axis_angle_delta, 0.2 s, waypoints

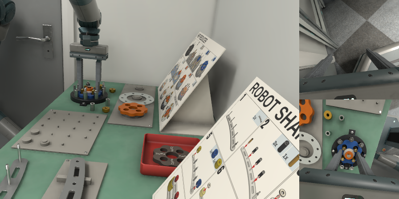R 479 100 888, 0 0 -100, -100 0 0, 52. L 287 191 298, 44 -10 -89, -20 -98 1, 128. Camera 728 -851 1218, -2 94 -35, 100 5 8

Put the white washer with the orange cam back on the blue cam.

right position: 0.1 0.1 0.5; rotation: 0.48 -0.81 0.34 0.1
left position: 0.0 0.0 0.0; rotation: 0.63 -0.78 0.02 0.1
